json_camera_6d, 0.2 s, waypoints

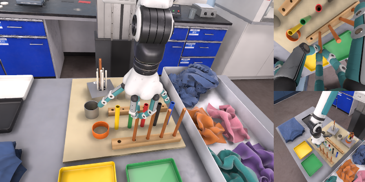R 3 61 515, -11 77 63, 21 64 -74, 5, tips 0 -10 146, 102 -33 138, 7 10 147, -6 7 146, -105 -34 136. Camera 548, 11 -77 -63
{"arm": {"position": [0.003, 0.061, 0.515], "rotation": [0.972, -0.045, 0.231, 0.206, 0.639, -0.741], "gripper": 0.005, "thumb": [0.000, -0.010, 0.146], "index": [0.102, -0.033, 0.138], "middle": [0.007, 0.010, 0.147], "ring": [-0.006, 0.007, 0.146], "little": [-0.105, -0.034, 0.136]}}

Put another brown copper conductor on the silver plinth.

{"arm": {"position": [0.004, 0.056, 0.511], "rotation": [0.973, -0.055, 0.224, 0.208, 0.635, -0.744], "gripper": 0.000, "thumb": [0.000, 0.005, 0.136], "index": [0.093, -0.031, 0.143], "middle": [-0.001, -0.002, 0.138], "ring": [0.002, -0.003, 0.138], "little": [-0.094, -0.030, 0.143]}}
